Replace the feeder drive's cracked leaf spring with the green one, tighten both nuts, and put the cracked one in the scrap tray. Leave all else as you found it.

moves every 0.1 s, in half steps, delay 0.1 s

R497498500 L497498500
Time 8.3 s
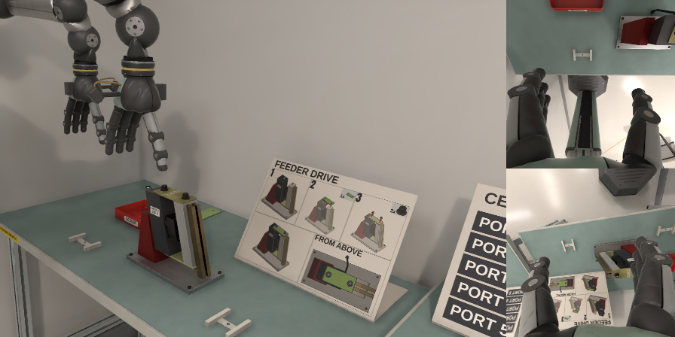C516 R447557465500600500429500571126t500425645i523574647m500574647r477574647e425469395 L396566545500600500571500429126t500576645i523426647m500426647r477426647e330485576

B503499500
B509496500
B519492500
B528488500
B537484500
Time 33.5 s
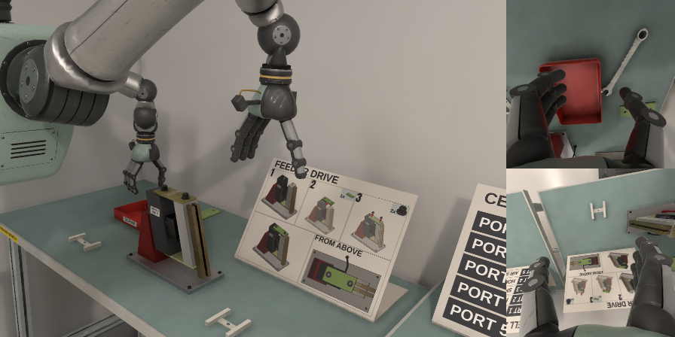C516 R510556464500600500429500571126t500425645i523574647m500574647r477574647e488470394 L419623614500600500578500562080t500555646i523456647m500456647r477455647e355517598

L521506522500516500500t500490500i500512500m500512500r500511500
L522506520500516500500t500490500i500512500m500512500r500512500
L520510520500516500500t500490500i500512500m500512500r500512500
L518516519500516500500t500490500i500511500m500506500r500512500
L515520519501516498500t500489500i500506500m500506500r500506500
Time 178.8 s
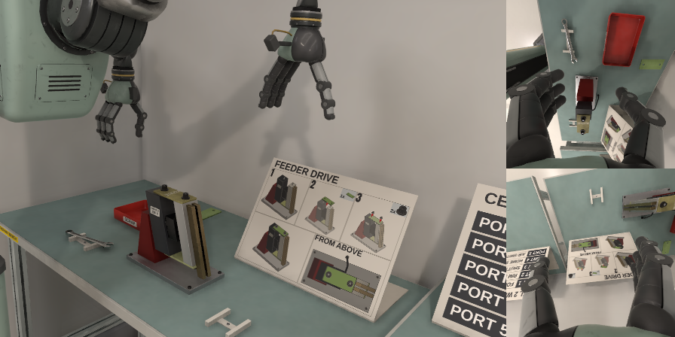C516 R524531478499600499429500571126t500425645i523574647m500574647r477574647e500443406 L416569563500600499566501575079t500549645i523452647m500452647r477452647e363469606

hold
hold
hold
hold
hold
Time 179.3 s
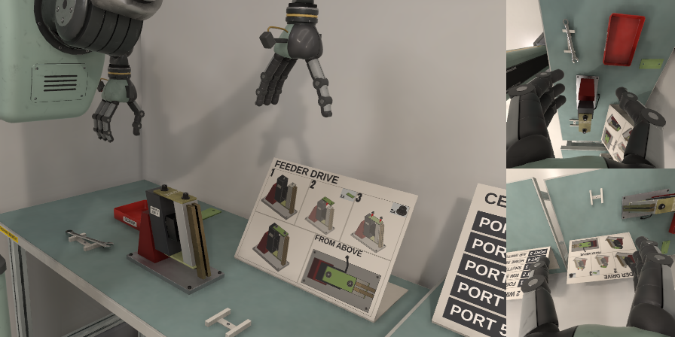C516 R521530475500600500429500571126t500425645i523574647m500574647r477574647e500443406 L413568561501600501566499575079t500549645i523452647m500452647r477452647e363468606

hold
hold
hold
hold
Lt500503501i500494500m500497501r500494500
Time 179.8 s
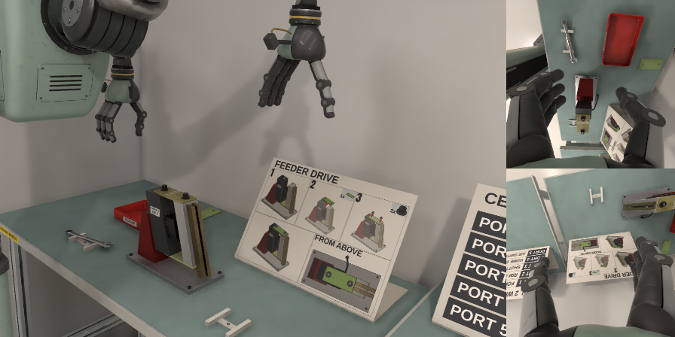C516 R522530476500600500429500571126t500425645i523574647m500574647r477574647e500443406 L414568562500600500566500575079t500549645i523452647m500452647r477452647e364468607

Lt500511502i500477499m500490502r500476499
Lt500520501i500463494m500481501r500463494
Lt500522500i500459488m500479500r500455484
Lt500515499i500470487m500484498r500471487
Lt500508499r500482489
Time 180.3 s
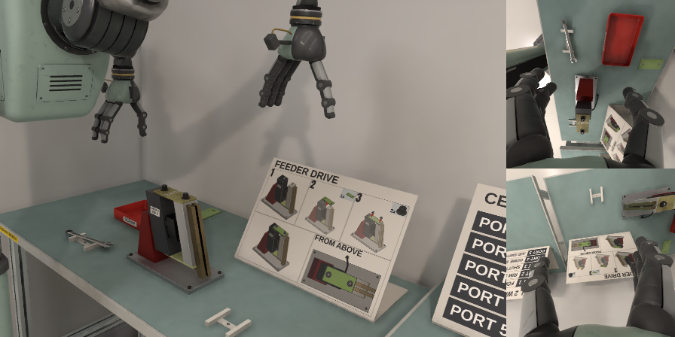C516 R523530476500600500429500571126t500425645i523574647m500574647r477574647e500443406 L414569562500600500566500575113t500565647i523419643m500435648r477418642e364468607

Lt500506498i500489491
Lt500504499r500495496
Lt500501499m500501500r500496497
L501500496t500495500m500505500
L505500491500498500500t500491500m500508500
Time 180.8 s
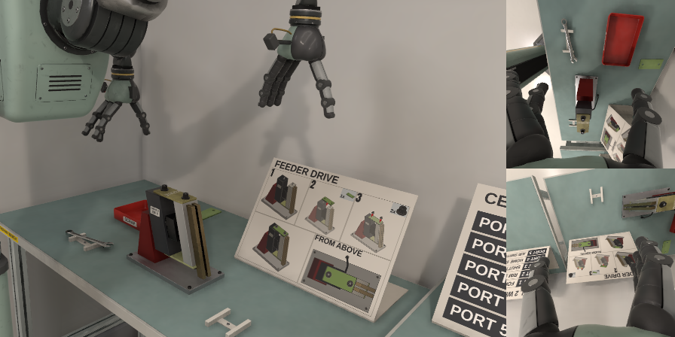C516 R523530476500600500429500571126t500425645i523574647m500574647r477574647e500443406 L414569562500600500566500575126t500575645i523399630m500427646r477399630e364468607

L513500483500494500500t500489500m500510500
L524502473500492500500t500490500m500511500
L535502464500488500500t500492500m500511500
L542504456500486500500t500494500m500511500
L544506453500486500500t500494500m500511500
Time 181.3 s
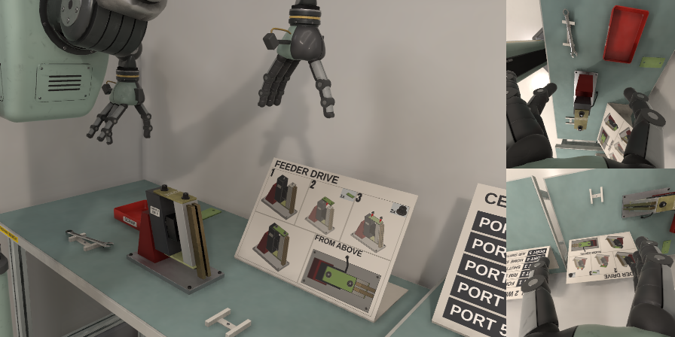C516 R522530476500600500429500571126t500425645i523574647m500574647r477574647e500443406 L420569557500600500561500579103t500562645i523398629m500441647r477397629e374468605

L543508455500484500500t500494499m500512500e572502475
L540512455500484497500t500493499m500512500
L539516457500484497500t500492499m500512500
L538516458500484500500t500492500m500512500
L538518458500484500500t500491500m500512500
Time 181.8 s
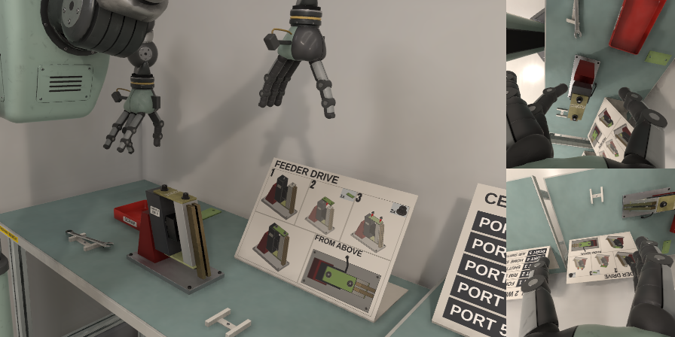C516 R523530476500600500429500571126t500425645i523574647m500574647r477574647e500443406 L432572545500600500549500587077t500553645i523398629m500458647r477397629e393470599

L535520459498484499500t500491500m500512500
L533520460500484497500t500491500m500512500e552516469
L531528461501484498500t500491500m500511500
L529538462500482500500t500490500m500505500
L525538468498484499500t500489500m500504500
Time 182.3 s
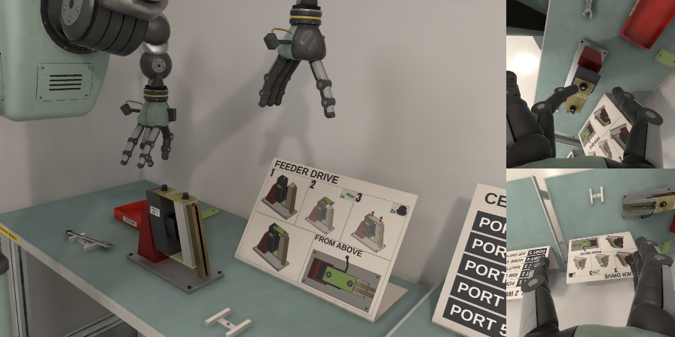C516 R523530476500600500429500571126t500425645i523574647m500574647r477574647e500442406 L443578534500600501535499594049t500542645i523398629m500475647r477397629e409475590

L520534475498488499500t500488500
L512524484500492500500t500488500
L506514492501494498500t500498499m500504499
L502504497t500493498i500502502m500513496r500503503
Lt500498500i500499500m500499500r500500499
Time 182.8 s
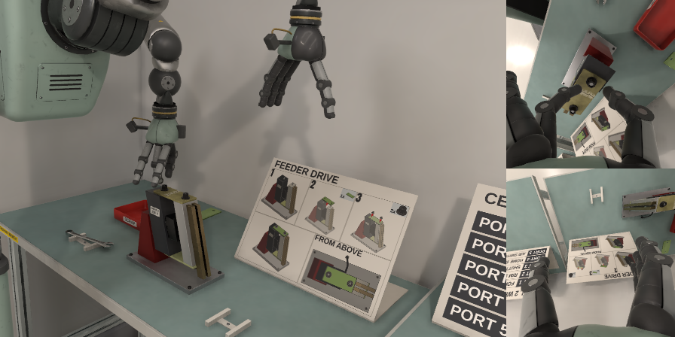C516 R523530476500600500429500571126t500425645i523574647m500574647r477574647e500443406 L448587528500600501524499597031t500528645i523398629m500479647r477397629e417482585

Lt500496501m500497501
Lt500497501r500499499
Lt500496499i500502502m500505498r500499499
Lt500498500i500501500m500499500r500496496
hold
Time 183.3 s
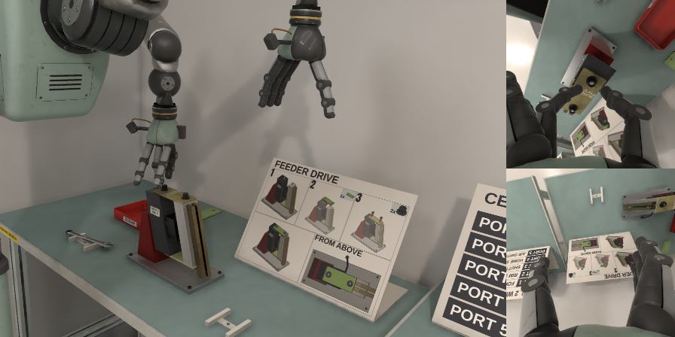C516 R523530476500600500429500571126t500425645i523574647m500574647r477574647e500443406 L448587528500600501524499597025t500524645i523397629m500481646r477400632e417482585

Li500499499
hold
hold
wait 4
L497500500
L496502502
